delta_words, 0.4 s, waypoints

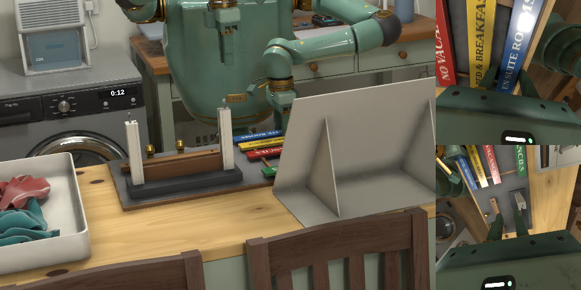R -7 402 1632, 0 100 0, 26 0 -97, 24. L 127 663 1835, 0 100 0, -26 0 97, 47. Camera 1550, -2 35 94, 100 7 0

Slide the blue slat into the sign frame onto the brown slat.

R right 0 tipaway 0 L left 1 down 1 away 1 close 40
